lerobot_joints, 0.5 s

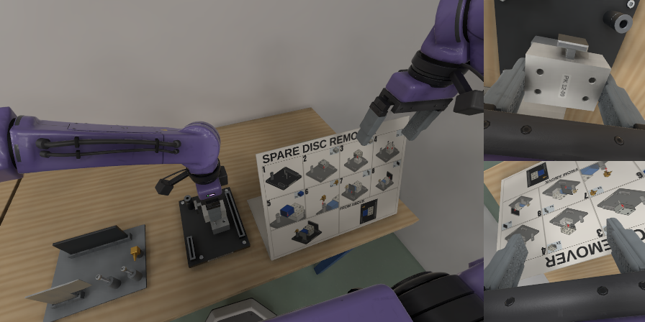R joints 169 81 47 115 9 -164 115, 353 -383 303, 0 0 -100, 10 99 0, 94. L joints 126 14 63 108 -37 -78 15, 401 -6 110, 0 0 -100, 100 8 0, 80. Torso joints 717. Base. Camera 125 -19 580, 63 -16 -76, -24 -97 0
{"right_j1.pos": 169.5, "right_j2.pos": 81.4, "right_j3.pos": 47.1, "right_j4.pos": 114.8, "right_j5.pos": 9.3, "right_j6.pos": -163.6, "right_j7.pos": 115.5, "right_grip.pos": 100, "left_j1.pos": 125.9, "left_j2.pos": 14.5, "left_j3.pos": 62.6, "left_j4.pos": 107.6, "left_j5.pos": -37.1, "left_j6.pos": -78.5, "left_j7.pos": 14.6, "left_grip.pos": 85, "t1.pos": 717.0, "forward.pos": 0.0, "left.pos": 0.0, "turn_left.pos": 0.0}

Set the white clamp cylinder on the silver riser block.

{"right_j1.pos": 169.6, "right_j2.pos": 81.5, "right_j3.pos": 47.0, "right_j4.pos": 114.8, "right_j5.pos": 9.4, "right_j6.pos": -163.7, "right_j7.pos": 115.6, "right_grip.pos": 100, "left_j1.pos": 126.0, "left_j2.pos": 13.4, "left_j3.pos": 62.6, "left_j4.pos": 108.8, "left_j5.pos": -37.7, "left_j6.pos": -76.9, "left_j7.pos": 15.8, "left_grip.pos": 74, "t1.pos": 717.1, "forward.pos": 0.0, "left.pos": 0.0, "turn_left.pos": 0.0}
